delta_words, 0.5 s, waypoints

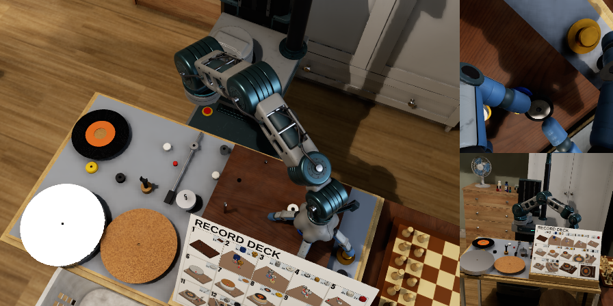R 230 1221 372, 2 100 -1, -44 0 -90, 26, tips 0 -22 127, 112 0 147, 0 23 128, -112 0 148. Base. Camera 2053, 1 89 45, 100 -1 0

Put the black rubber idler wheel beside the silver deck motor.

R left 1 down 3 near 1 close 4t500501499i500500500m500498499r500500500 B500500500
